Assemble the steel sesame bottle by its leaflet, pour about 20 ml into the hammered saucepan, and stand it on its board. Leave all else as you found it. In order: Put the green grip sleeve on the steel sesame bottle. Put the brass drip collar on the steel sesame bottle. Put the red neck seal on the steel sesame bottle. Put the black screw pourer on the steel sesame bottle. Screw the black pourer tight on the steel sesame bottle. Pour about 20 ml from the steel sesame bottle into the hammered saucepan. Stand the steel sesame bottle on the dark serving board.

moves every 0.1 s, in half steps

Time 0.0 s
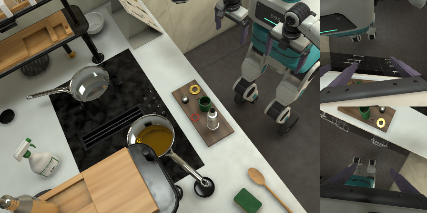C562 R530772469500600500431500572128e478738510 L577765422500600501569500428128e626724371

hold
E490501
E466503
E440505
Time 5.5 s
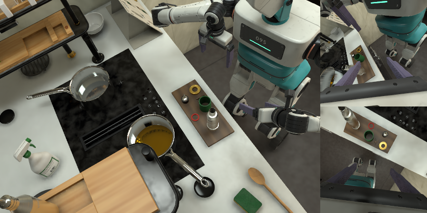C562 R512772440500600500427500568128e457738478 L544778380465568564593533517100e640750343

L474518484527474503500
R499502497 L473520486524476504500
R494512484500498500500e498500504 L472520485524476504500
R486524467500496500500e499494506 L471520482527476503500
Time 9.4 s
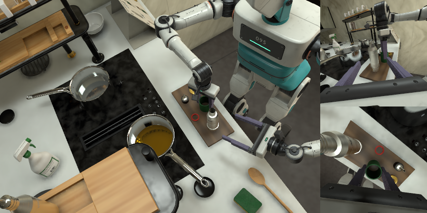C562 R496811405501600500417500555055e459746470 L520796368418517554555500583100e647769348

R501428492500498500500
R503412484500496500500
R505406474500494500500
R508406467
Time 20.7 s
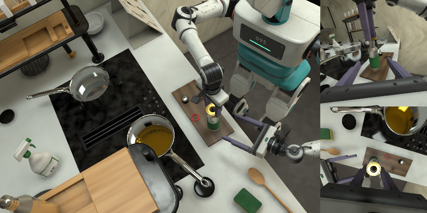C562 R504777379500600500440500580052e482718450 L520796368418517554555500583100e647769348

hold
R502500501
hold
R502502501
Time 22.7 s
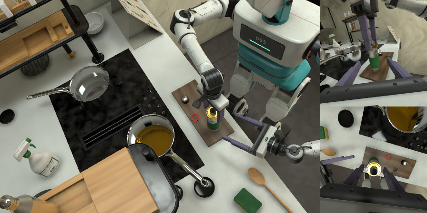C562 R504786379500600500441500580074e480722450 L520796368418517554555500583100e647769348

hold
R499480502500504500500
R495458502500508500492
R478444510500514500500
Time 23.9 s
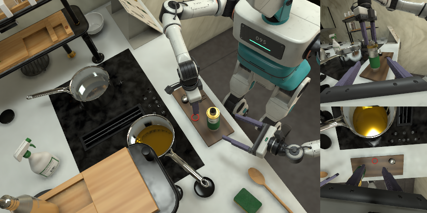C562 R484786390500600500471500596066e469723464 L520796368418517554555500583100e647768348

R500592500500518500500e486536496
R500582500500516500500e489532495
R500568500500514500500e492528494
R500548500500510500500e495518498
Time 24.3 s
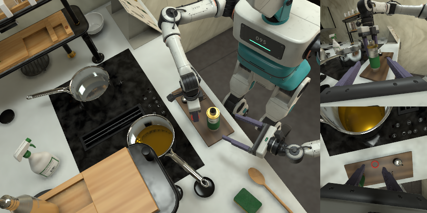C562 R484807391500600500486500599066e466730463 L520796368418517554555500583100e647768348

R500530500
R500512500500502500500
R500504500
R500500500
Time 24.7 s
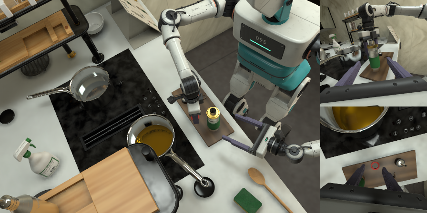C562 R484811391500600500488500599066e466731462 L520796368418517554555500583100e647768348

hold
hold
R499512502
R499526506
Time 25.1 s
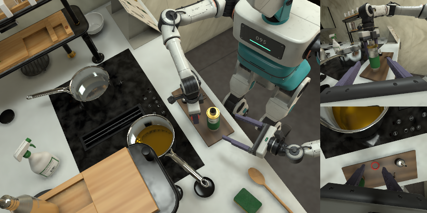C562 R484812391500600500488500599066e466732462 L520796368418517554555500583100e647768348

R499534508
R499534508
R499530506
R500522504500500500460
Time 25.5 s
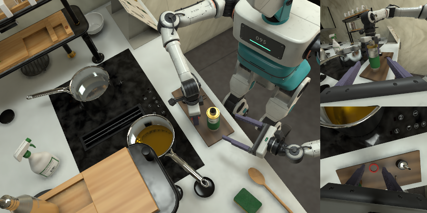C562 R484819392500600500488500599066e465735463 L520796368418517554555500583100e647768348

R501512503500502500460
R500504500500502500460
R500500500500500500460
R500500500500500500460
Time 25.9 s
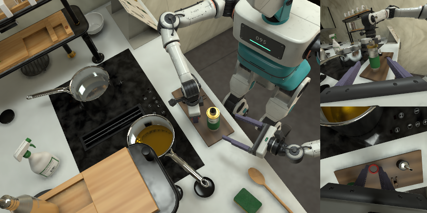C562 R484821393500600500489500599038e464736463 L520796368418517554555500583100e647768348

hold
hold
hold
R500480500500496500500
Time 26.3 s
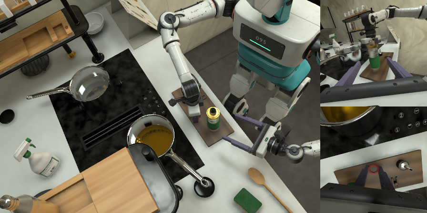C562 R484821393500600500489500599038e464736463 L520796368418517554555500583100e647768348

R500456500500492500500
R503432497500486500500
R507416494500482500500
R513406491500482500500e518456499
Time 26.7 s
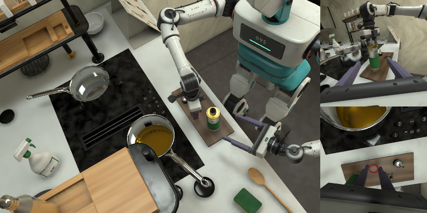C562 R484807392500600500479500598038e465730464 L520796368418517554555500583100e647768348

R519406487500482500500
R524406487500480500500
R522406486500480500500
R526410481500480500500
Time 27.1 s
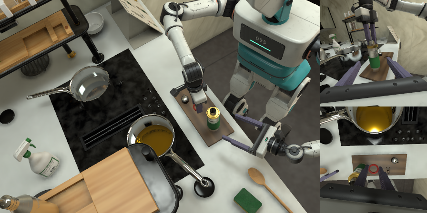C562 R489786389500600500465501594038e471722462 L520796368418517554555500583100e647768348

R535420476500480500500
R552450467502480501500
R562482460502482501500
R552504467500486500500e536496464
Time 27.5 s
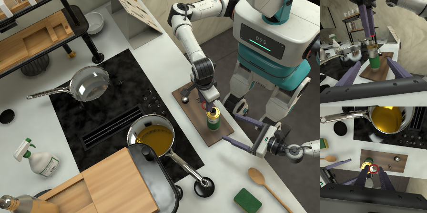C562 R499774382500600501451499587038e480718453 L520796368418517554555500583100e647768348

R534514478498490499500
R516512490
R504508495
R501506498
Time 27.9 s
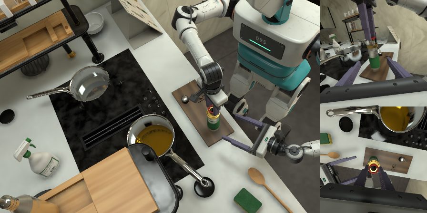C562 R504776379501600500447500585038e483718450 L520796368418517554555500583100e647768348

hold
R499502502
hold
hold
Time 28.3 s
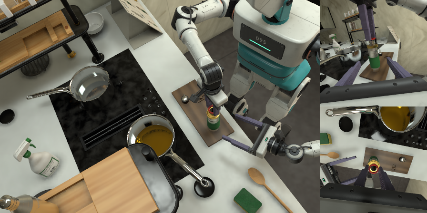C562 R504777379501600500448500585038e482718450 L520796368418517554555500583100e647768348

hold
hold
R500502500
R500504500
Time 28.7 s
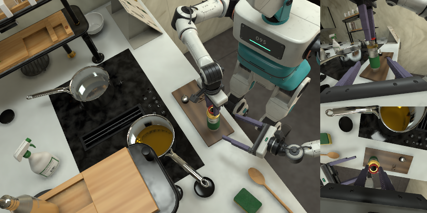C562 R504777379501600500448500585038e482718450 L520796368418517554555500583100e647768348

R500506500
R500508500
R500508500
R500508500
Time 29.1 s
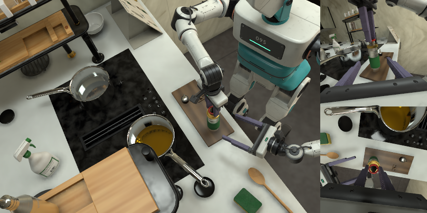C562 R504779379501600500448500585038e482719450 L520796368418517554555500583100e647768348

R500506500
hold
hold
hold
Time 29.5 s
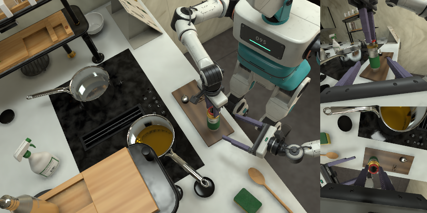C562 R504779379501600500448500585038e482719450 L520796368418517554555500583100e647768348

hold
R500508500
R500518500
R500520500
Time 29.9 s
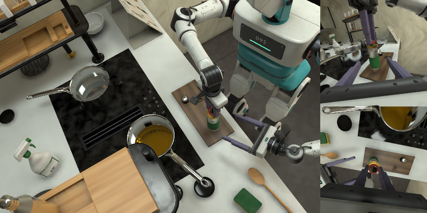C562 R504781379501600500448500585038e481720450 L520796368418517554555500583100e647768348

R500516500500500500524
hold
hold
hold
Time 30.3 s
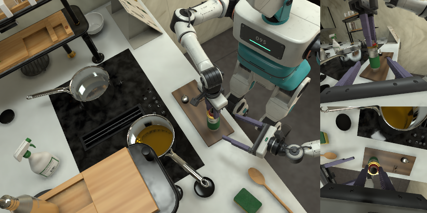C562 R504783379501600500448500585048e481721450 L520796368418517554555500583100e647768348

hold
hold
hold
R500498500
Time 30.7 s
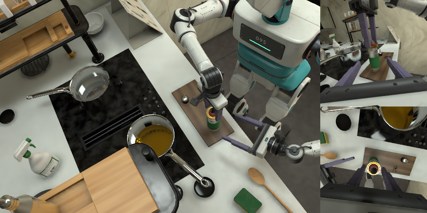C562 R504783379501600500448500585062e481721450 L520796368418517554555500583100e647768348

hold
R500498500
hold
hold
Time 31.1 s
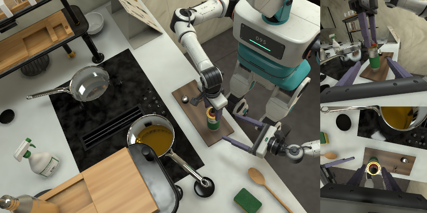C562 R504783379501600500448500585062e481721450 L520796368418517554555500583100e647768348

hold
R499480502500496500500
R496462505500492500500 L497502501
R480456524500486500500 L486508511
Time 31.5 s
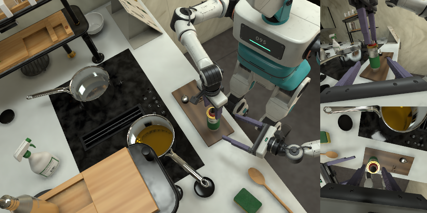C562 R504779380501600500445500584062e481719451 L520796368418517554555500583100e647769347

R460464545500480500500 L472516523
R446492561500480500500 L457522533
R441520568500484500500 L447524535
R438532569502484501500e446516570 L445520534
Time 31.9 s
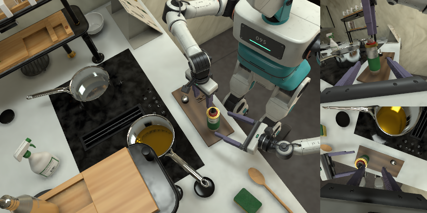C562 R493777392500600499434501575062e471719463 L512800375418517555555500583100e640773346

R438534569503484499500e453516571 L450512532
R440534570503486499500e458518573 L453508531
R440536570502486501500 L454510530
R445546563500484500500 L463508523
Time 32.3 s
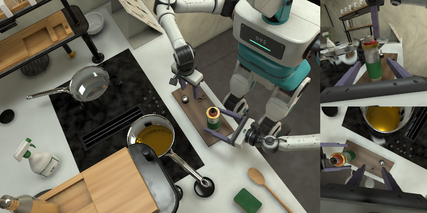C562 R480784407500600500426500567062e461724480 L501803382418517555555500583100e630776344

R452558553500482500500 L476504515
R468566536502484501500 L488504508
R482566520502486501500 L497502501
R491552509502490501500
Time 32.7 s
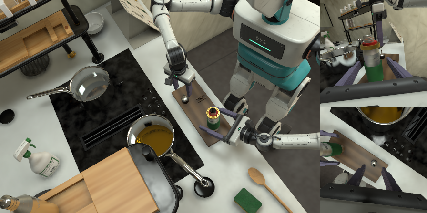C562 R472798416501600500418500557062e456732489 L497803384418517554555500583100e626777344

R498534504500494500500
R500518500
R500506500
hold
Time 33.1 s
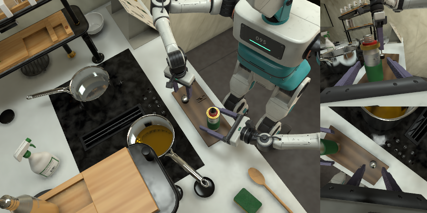C562 R472803416501600500416500555062e456734489 L497803384418517554555500583100e626777344

hold
hold
R500520500 L500500500500500500460
R500540500 L500500500500502500460
R502558501e496516498 L500500500500502500460
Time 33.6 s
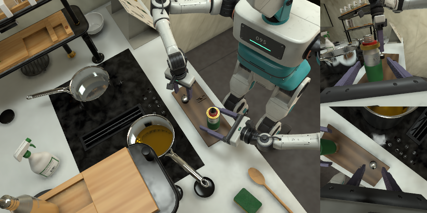C562 R472807416501600500416500555062e455736489 L498803384418517555556500583100e626777344

R502564501
R502552501
R502534501500500500460 L500500500500500500460
R500516500500500500460 L500500500500500500460
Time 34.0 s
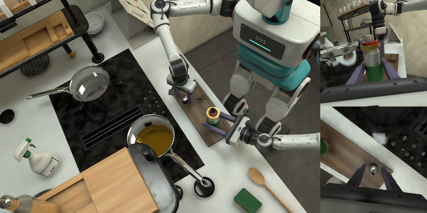C562 R472818416500600500416500555062e455740488 L497803384418517555556500583060e626777344

R500506500500500500460 L500500500500500500460
R500500500 L500500500500500500460
R500498500500502500460 L500500500500500500490
R500498500500502500465 L500500500500500500490
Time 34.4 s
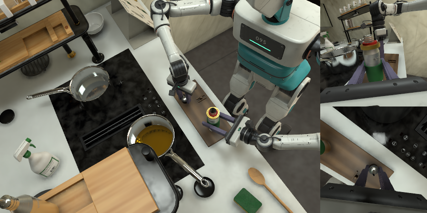C562 R472819416501600500416500555035e454740488 L498803384418517555556500583055e626777344

L500500500500500500490
hold
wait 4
R500480500500496500500
R501458498500490500500
